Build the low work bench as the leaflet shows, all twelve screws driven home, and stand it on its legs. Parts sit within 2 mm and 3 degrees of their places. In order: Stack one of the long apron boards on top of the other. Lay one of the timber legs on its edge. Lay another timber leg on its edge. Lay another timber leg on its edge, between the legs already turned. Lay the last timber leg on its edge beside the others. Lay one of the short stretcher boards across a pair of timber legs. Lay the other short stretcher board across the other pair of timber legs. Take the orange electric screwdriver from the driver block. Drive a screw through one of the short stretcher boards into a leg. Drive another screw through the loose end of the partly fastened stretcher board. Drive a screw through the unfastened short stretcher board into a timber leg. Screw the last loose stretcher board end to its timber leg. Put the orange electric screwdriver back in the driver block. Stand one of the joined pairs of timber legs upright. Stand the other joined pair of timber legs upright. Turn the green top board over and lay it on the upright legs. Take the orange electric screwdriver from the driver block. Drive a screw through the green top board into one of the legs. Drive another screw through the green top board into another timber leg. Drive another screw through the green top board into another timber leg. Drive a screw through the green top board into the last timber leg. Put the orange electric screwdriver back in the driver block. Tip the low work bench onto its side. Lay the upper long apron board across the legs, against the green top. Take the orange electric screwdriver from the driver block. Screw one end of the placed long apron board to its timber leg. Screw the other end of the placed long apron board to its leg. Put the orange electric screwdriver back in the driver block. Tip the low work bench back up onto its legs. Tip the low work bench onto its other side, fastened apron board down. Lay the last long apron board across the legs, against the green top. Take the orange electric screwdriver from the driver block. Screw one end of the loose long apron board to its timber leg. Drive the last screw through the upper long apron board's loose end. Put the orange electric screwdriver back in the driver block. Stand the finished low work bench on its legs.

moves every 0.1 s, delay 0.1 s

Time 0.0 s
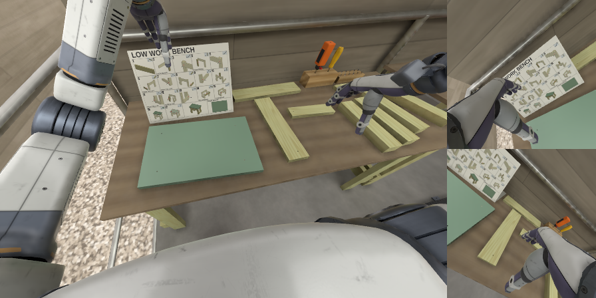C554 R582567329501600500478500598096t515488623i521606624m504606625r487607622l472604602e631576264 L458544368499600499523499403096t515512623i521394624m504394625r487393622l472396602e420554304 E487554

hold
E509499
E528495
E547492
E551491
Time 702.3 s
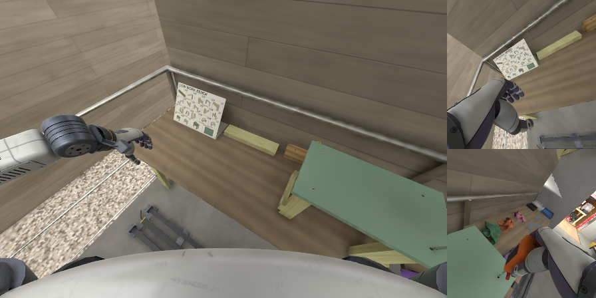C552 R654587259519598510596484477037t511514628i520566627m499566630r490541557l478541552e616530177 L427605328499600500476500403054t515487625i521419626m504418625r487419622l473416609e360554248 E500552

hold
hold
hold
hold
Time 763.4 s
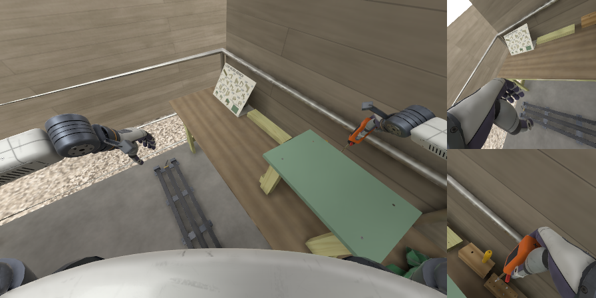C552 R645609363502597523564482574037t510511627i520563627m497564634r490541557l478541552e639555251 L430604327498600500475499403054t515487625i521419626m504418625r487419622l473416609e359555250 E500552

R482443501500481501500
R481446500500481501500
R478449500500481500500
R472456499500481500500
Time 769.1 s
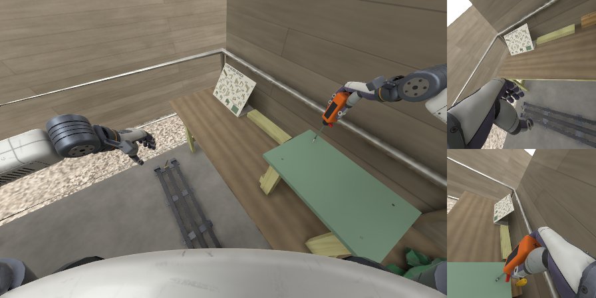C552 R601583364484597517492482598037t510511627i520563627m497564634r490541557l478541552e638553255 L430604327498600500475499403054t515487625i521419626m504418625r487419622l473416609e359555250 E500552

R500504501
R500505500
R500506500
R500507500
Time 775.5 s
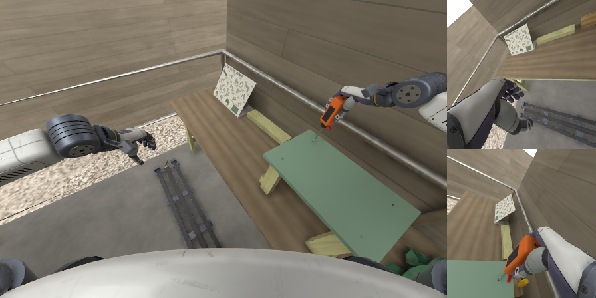C552 R601587365484597518491481598037t507511627i520563626m497564634r490541557l478541552e639553255 L431604327498600500475500403054t515487625i521419626m504418625r487419622l473416609e360555251 E500552

R503516502
hold
R503516502
hold
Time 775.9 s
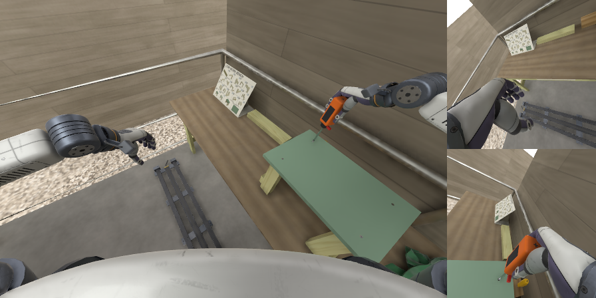C551 R601587365484597518491481598037t507511627i520563626m497564634r490541557l478541552e639553255 L431604327498600500475500403054t515487625i521419626m504418625r487419622l473416609e360555251 E500552

R503516502
hold
hold
R502516501
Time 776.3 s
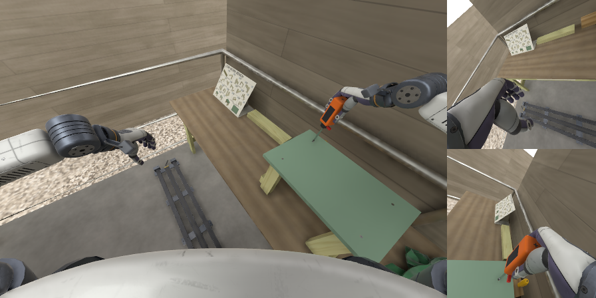C551 R601587365484597518491481598037t507511627i520563626m497564634r490541557l478541552e639554255 L431604327498600500475500403054t515487625i521419626m504418625r487419622l473416609e360555251 E500552

hold
R502516502
hold
R503516502
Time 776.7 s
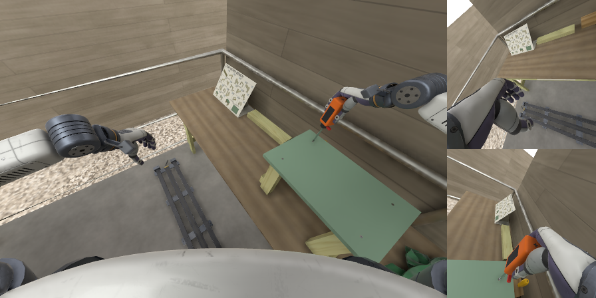C551 R601587365484597518491481598037t507511627i520563626m497564634r490541557l478541552e639554255 L431604327498600500475500403054t515487625i521419626m504418625r487419622l473416609e360555251 E500552

R503517502
hold
hold
hold
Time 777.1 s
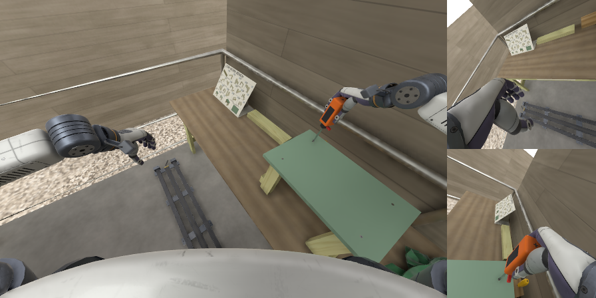C551 R601588365484597518491481598037t507511627i520563626m497564634r490541557l478541552e639554255 L431604327499600500475500403054t515487625i521419626m504418625r487419622l473416609e360555251 E500552

R503517502
R502517502
R502518502
hold
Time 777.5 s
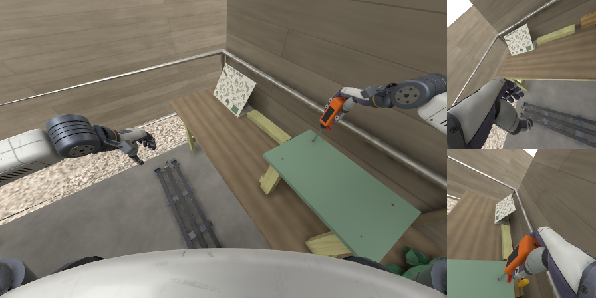C551 R601588365484597518491481598037t507511627i520563626m497564634r490541557l478541552e639554255 L431604327498600500475500403054t515487625i521419626m504418625r487419622l473416609e360555251 E500552

R503518502
hold
hold
hold
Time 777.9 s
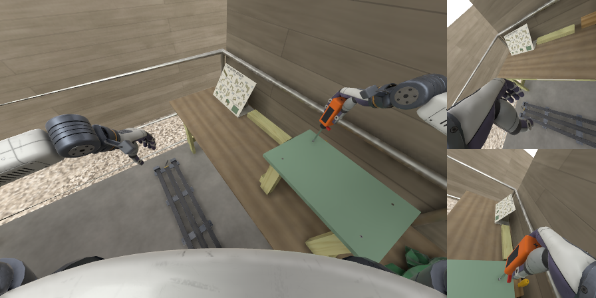C551 R601588365484597518491481598037t507511627i520563626m497564634r490541557l478541552e639554256 L431604327499600500475500403054t515487625i521419626m504418625r487419622l473416609e360555251 E500552

R503518502
hold
R503519502
hold
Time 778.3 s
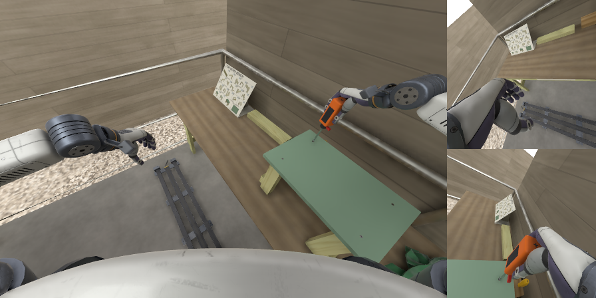C551 R601588365484597518491481598037t507511627i520563626m497564634r490541557l478541552e639554256 L431604327499600500475500403054t515487625i521419626m504418625r487419622l473416609e360555251 E500552

R503519502
hold
R503519502
R503520502
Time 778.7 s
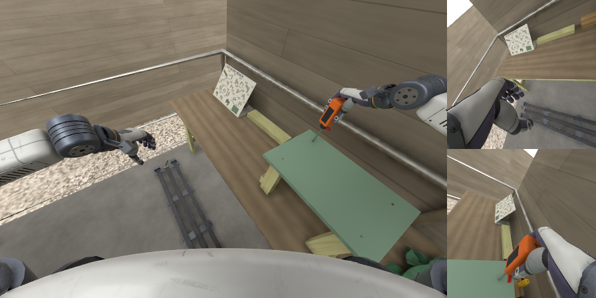C551 R601588365484597518491481598037t507511627i520563626m497564634r490541557l478541552e639554256 L431604327499600500475500403054t515487625i521419626m504418625r487419622l473416609e360555251 E500552

hold
hold
hold
hold
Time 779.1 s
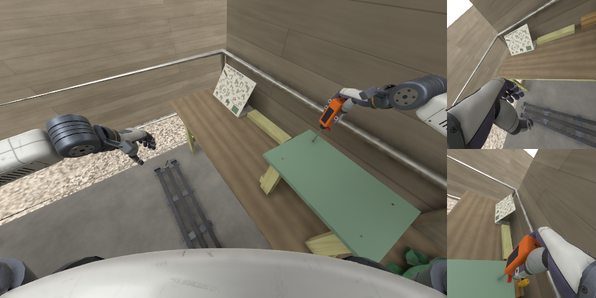C551 R601589365484597518491481598037t507511627i520563626m497564634r490541557l478541552e639554256 L431604327499600500475500403054t515487625i521419626m504418625r487419622l473416609e360555251 E500552

R504520502
hold
R504520501
hold
